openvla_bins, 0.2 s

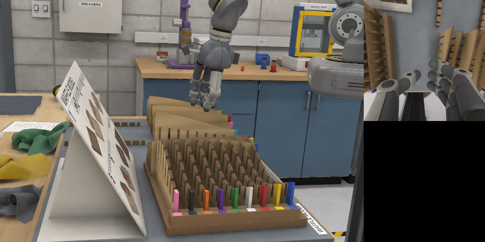R 69 -56 1221, -20 93 32, -17 -35 92, 15, tips 0 -20 175, 30 18 178, 0 18 178, -30 19 178. Base. Camera 428, 5 -96 -27

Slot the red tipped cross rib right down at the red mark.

119 120 160 128 129 127 26 128 128 128 128 128 128 128 128 128 128 128 128 128 128 128
